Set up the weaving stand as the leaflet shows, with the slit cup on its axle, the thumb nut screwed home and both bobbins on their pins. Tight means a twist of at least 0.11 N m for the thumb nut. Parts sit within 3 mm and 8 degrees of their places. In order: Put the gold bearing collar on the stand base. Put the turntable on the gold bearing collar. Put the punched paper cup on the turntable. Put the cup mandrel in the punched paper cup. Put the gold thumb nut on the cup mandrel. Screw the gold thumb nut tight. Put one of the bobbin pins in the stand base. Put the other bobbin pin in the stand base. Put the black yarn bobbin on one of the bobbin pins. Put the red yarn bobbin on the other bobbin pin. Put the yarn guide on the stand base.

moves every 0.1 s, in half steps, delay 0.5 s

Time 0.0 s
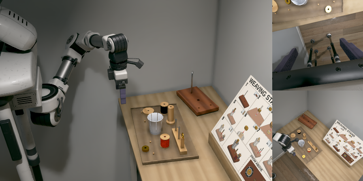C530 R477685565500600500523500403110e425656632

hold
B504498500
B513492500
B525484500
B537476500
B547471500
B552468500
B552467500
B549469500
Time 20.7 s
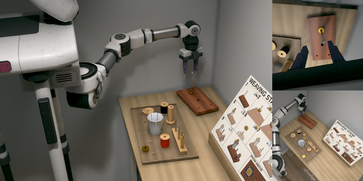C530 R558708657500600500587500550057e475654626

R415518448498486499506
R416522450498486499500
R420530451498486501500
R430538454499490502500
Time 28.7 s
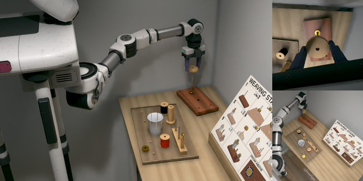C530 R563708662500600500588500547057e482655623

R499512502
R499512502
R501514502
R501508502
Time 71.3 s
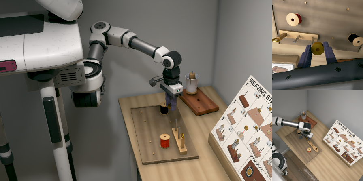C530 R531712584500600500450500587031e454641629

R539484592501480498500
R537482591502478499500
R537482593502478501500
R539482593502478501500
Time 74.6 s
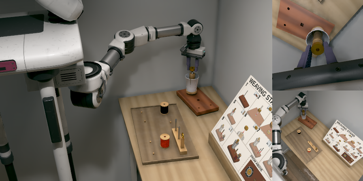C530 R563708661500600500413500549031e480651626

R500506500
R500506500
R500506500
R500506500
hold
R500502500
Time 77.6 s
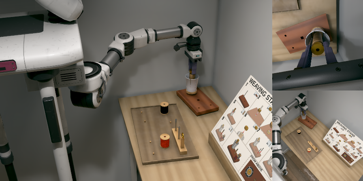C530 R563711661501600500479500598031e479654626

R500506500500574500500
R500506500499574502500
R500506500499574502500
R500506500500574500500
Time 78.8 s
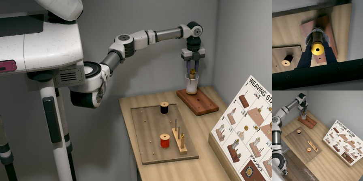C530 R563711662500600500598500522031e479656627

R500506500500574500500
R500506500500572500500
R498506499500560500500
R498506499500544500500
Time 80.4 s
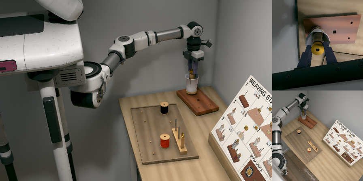C530 R563711662500600500552500414033e480658627

R500500500500386500500
R500500500500386500500
R500500500500386500500
R500500500500386500500
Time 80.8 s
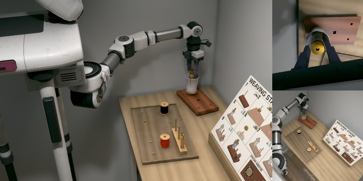C530 R563711661500600500561500421040e479657627

R500500500500386500500
R500500500500388500500
R500500500500388500500
R500500500501386498500
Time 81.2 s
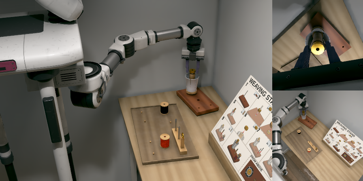C530 R563711661500600500599500489040e479656627

R500500500501386498500
R500500500500386500500
R500500500500386500500
R500500500500386500500
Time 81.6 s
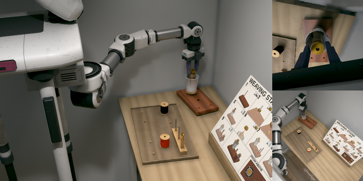C530 R563711661500600500576500564040e480655626

R499500502501386498500
R500500500501386498500
R500500500500394500500
R500500500500432500500
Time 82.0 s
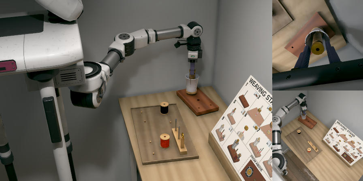C530 R563711661500600500506500600040e480654626

R500500500500474500500
hold
hold
R500500500500500500497
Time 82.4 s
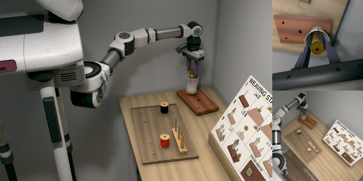C530 R563711661500600501431500572040e479653626

R500500500500500500496
R500500500500500500508
R500500500500500500497
hold
hold
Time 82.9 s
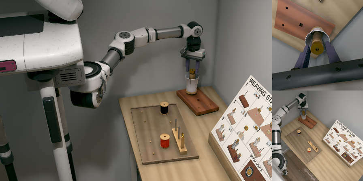C530 R563711661500600501413500549040e480652626

hold
R500500500500500500497
hold
R500500500500500500497
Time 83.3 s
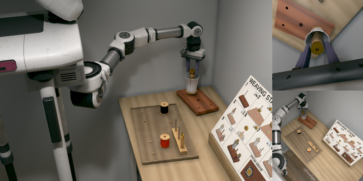C530 R563711661500600501412500548038e480652626

hold
hold
R499500502500512500500
R499500502500534500500
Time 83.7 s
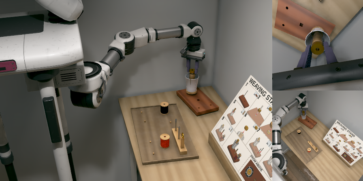C530 R563711661500600500412500548031e480652626

R500500500500562500500
R500500500500590500500
R500500500500608500500
R500500500500614500500
R499500502500614500500
R499500502500614500500
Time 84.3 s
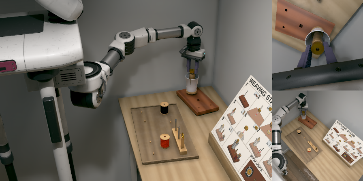C530 R563711661500600500418500557031e480653626

R499500502500614500500
R499500502500612500500
R500500500500612500500
R500500500502614501500
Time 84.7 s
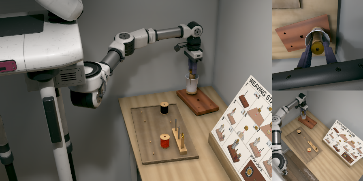C530 R563711661500600500475500597031e480654626

R500500500502614501500
R499500502500614500500
R499500502499614502500
R500500500500614500500
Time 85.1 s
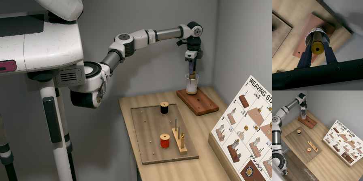C530 R563711661500600500553500585031e479655626

R500500500500614500500
R500500500502614501500
R499500502502602501500
R499500502500580500500
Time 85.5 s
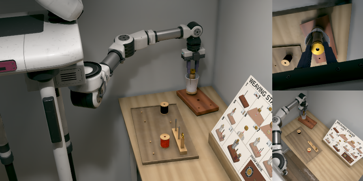C530 R563711661500600500598500519031e479656627

R499500502500550500500
R500500500500524500500
hold
hold
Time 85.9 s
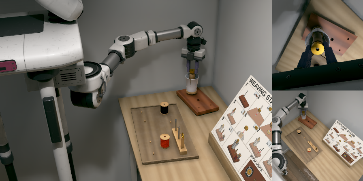C530 R563711661500600500581500442031e479657627

R499500502500498500509
hold
hold
hold
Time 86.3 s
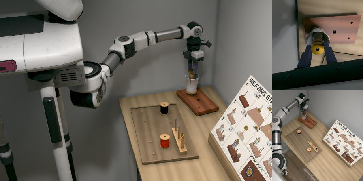C530 R563711661500600500551500414031e479658627

hold
R501500498
R501500498500494500500
R500500500500456500500
R500500500500414500500
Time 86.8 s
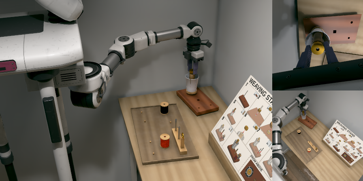C530 R563711662500600500552500414040e480658627

R500500500500390500500
R500500500500386500500
R500500500500386500500
R500500500500386500500
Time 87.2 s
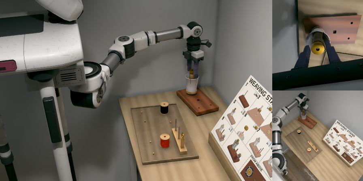C530 R563711662500600500555500417040e479658627

R500500500500386500500
R500498500500386500500
R501498498500388500500
R501500498500388500500
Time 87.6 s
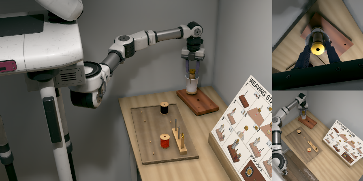C530 R563711662500600500598500479040e480657627

R500502500500386500500
R500500500501386498500
R500500500501386498500
R500500500500386500500
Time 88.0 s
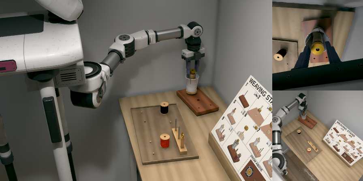C530 R563711662500600500582500557040e480656626

R500500500500386500500
R500500500500386500500
R500500500500386500500
R500500500500394500500
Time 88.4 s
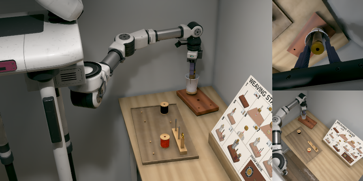C530 R563711661500600500516500599040e480655626

R500500500500432500500
hold
R500500500500496500500
hold
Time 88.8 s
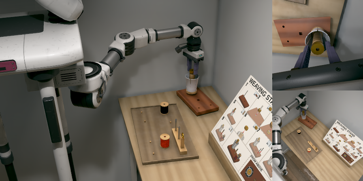C530 R563711661500600500439500579040e480653626

R500500500500500500497
R500500500500500500496
R500500500500500500508
hold
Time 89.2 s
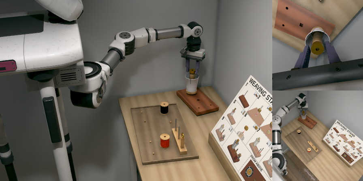C530 R563711661500600500412500548040e480653626

R500500500500500500497
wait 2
R500500500500500500497
hold
R500500500500500500497
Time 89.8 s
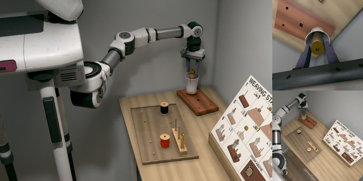C530 R563711661500600500412500548036e480653626

hold
hold
R500500500500512500496
R500500500500534500508
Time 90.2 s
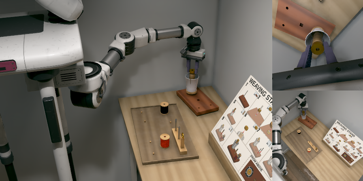C530 R563711661500600500412500548031e480653626

R500500500500564500500
R500500500500590500500
R500500500500606500500
R500500500500612500500
R500500500500614500500
R500500500500614500500
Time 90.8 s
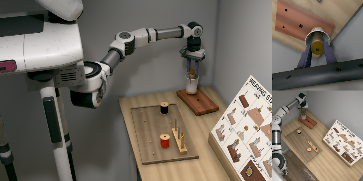C530 R563711661500600500418500557031e480653626

R500500500500614500500
R500500500500614500500
R500500500500614500500
R500500500500614500500
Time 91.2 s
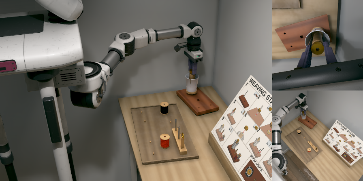C530 R563711661500600500475500597031e480654626

R500500500500614500500
R499500502500614500500
R499500502500614500500
R500500500500614500500
